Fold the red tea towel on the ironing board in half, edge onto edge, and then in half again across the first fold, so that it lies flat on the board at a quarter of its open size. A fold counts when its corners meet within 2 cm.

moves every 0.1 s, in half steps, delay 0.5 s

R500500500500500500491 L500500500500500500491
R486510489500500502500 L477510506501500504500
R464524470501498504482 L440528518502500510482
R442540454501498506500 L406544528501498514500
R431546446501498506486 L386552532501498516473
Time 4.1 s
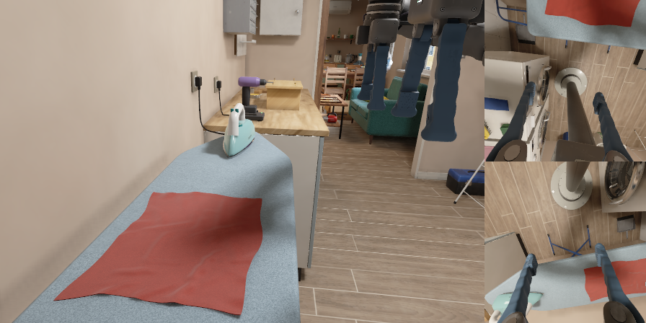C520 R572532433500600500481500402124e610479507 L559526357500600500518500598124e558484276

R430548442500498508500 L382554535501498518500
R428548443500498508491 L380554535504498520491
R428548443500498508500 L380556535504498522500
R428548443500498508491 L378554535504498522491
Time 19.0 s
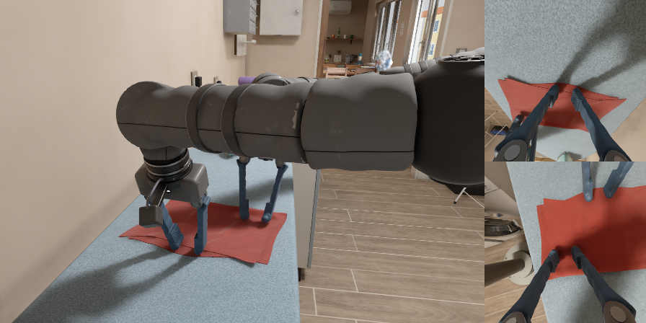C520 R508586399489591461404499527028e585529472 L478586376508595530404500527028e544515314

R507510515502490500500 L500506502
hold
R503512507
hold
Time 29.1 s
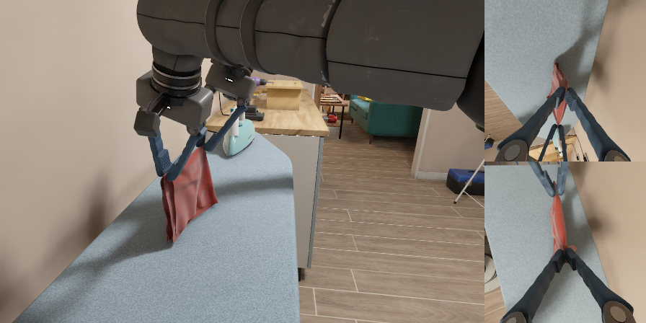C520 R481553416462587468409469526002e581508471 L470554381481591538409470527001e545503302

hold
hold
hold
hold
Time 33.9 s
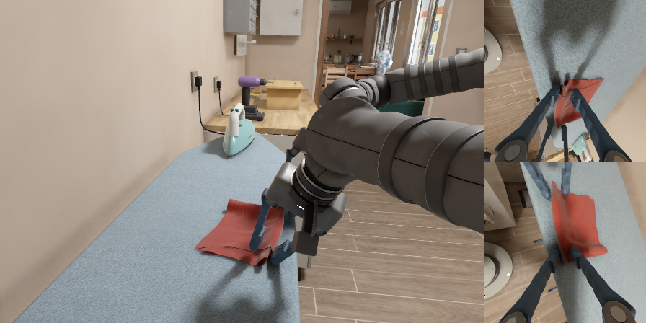C520 R523582403452583471413458526025e598532493 L512583369469586541413457525025e565519266

R475466509493498473500 L490430492494500479500
R458474514491498473510 L479426488494500481516
R437486522491500473500 L466428482494500481500
R417494532491500475506 L453430476494500481519
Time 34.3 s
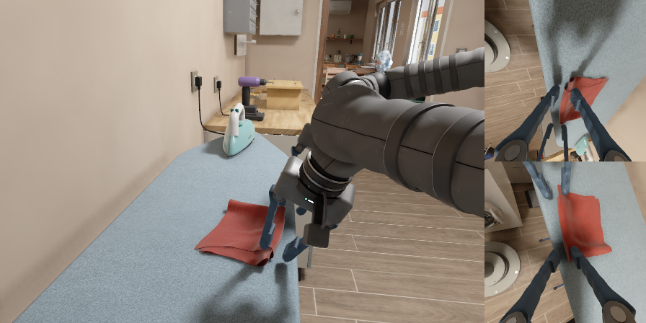C520 R527580402458586470410465526025e597530493 L517581367476589539410465526025e565516265

R395498538493500475500 L437436467494500481500
R386500542494500477500 L427442459495500483500
R411498533495500483500 L441458469497500486500
L466476480
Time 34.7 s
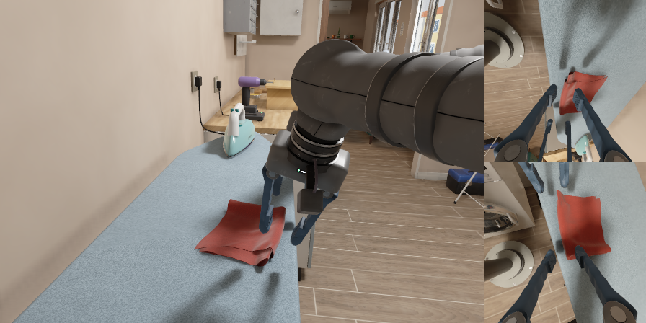C520 R525575403472590466406480527044e594525491 L517571366487593535406477526040e562511268

R480500510
hold
hold
hold
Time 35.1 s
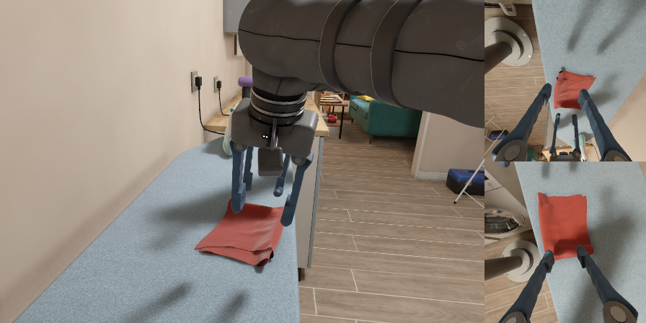C520 R510574409485591462404496527050e587520482 L508560361497595532405488527059e558505272

R526500487500502502460 L511526524500500498460
R550502476500502502460e518520531 L523552546501500494460
R565504469500500500460 L532570563500502490460
R566506471500500500460 L534570563500500490460
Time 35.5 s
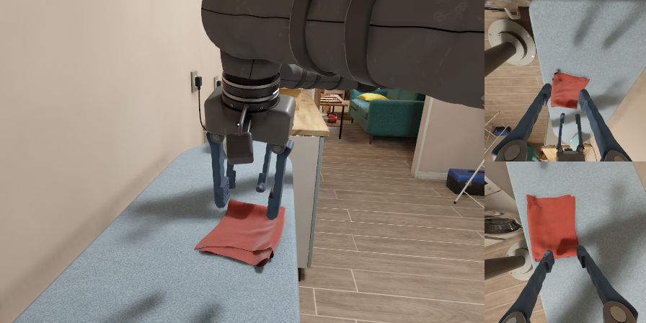C520 R503574411489591460404501527050e584518476 L503557359501595532404491527059e557503274

R558508473500500500474 L531564555500500490472
R552510476 L527560546500500492500
R543512482 L523554534
R534512485 L518548521501500496500
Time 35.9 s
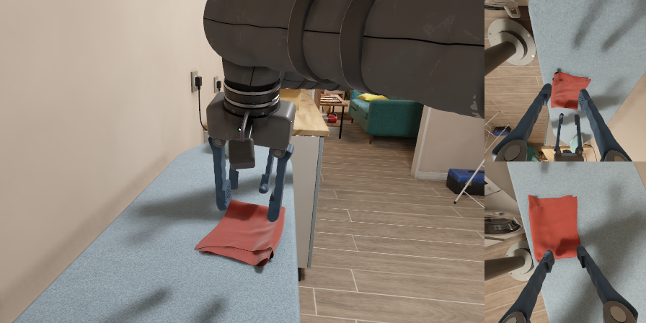C520 R506574410488591461404500528048e585519478 L504560361502595532404492527053e556505276

R522516490 L514540511
R515520495 L511532504
R512524498 L510528500
R512526498 L509524496
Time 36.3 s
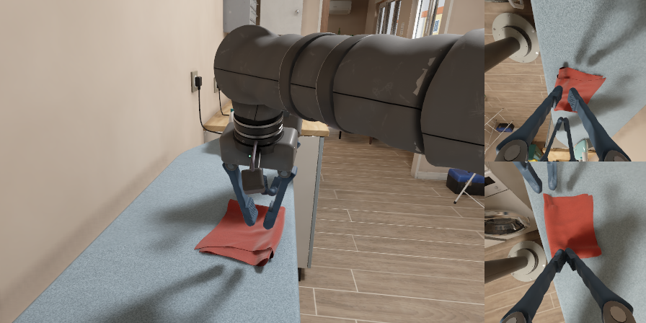C520 R515575406488591461404499528000e589522483 L509570370507595532404497527013e553510282

R511524496 L511522496
R511522496 L513522495
R513520495 L513522495
R513518495 L513518495
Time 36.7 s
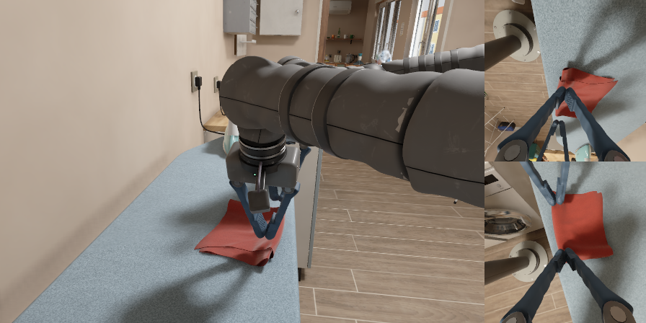C520 R521578403488591461404499528000e590524485 L512578374509594532404500528000e553514283

R513516495 L513516495
R513512495 L511514496
L510510498
hold
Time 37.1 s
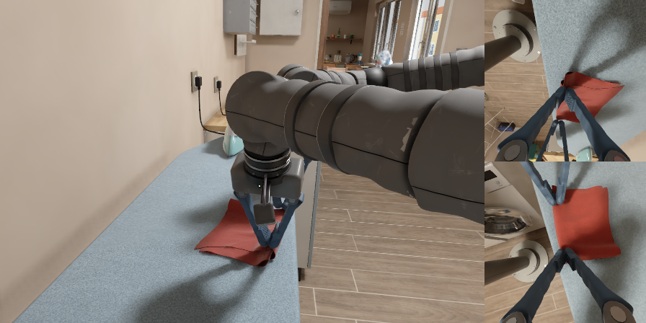C520 R522582403488591461404499528000e591527485 L514582373509594532404500527000e554516282

hold
hold
hold
L504502499500496500500
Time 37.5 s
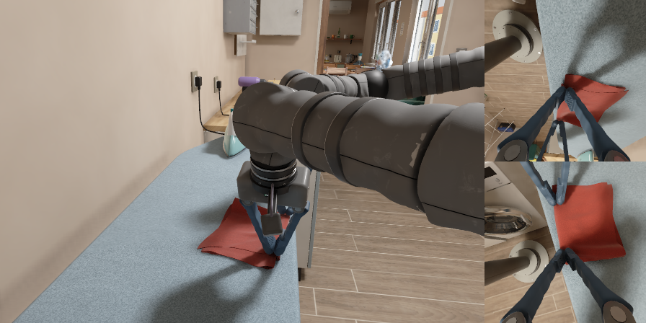C520 R525584402488591461404499528000e592529486 L516585372509594532404500527000e554517280

L507502497500494500500
L511502496500492500500
L511502496500492500500
L510500498
hold
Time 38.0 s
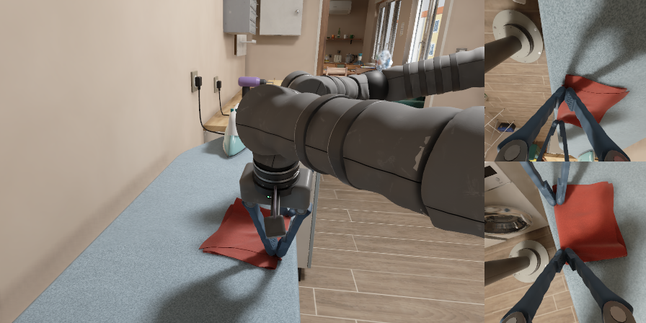C520 R525585402488591461404499528000e592529486 L517585372509594532404500527000e555517280

L502500500
hold
hold
L495488497502504500500
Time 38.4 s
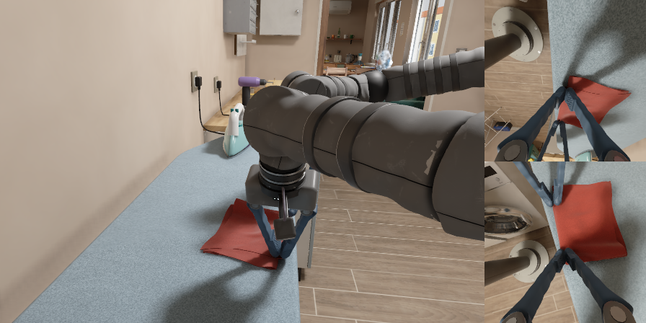C520 R525585402488591461404499528000e592529486 L519585372507594533403500523000e556518279

L488480492502506500500
L474478481502508500500
L463490475
L467506476
L479520484
